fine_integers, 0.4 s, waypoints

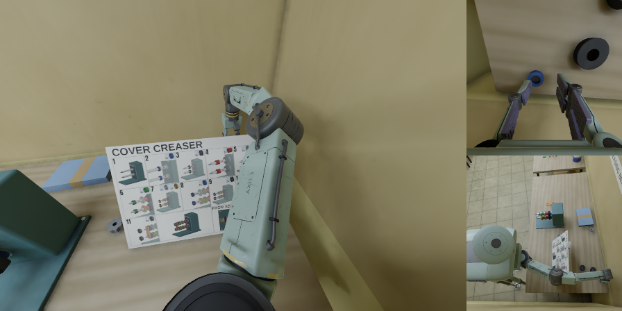R 899 -141 50, 12 1 -99, -8 100 0, 46. Base. Head -12 40. Camera 239 -17 507, 75 -15 -64, -20 -98 0
89919,-14118,4974,-1227,30194,131,4607,0,0,0,-2016,7000

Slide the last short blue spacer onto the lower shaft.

90260,-15892,4839,126,30012,-20,4607,19,-11,0,-2007,6999
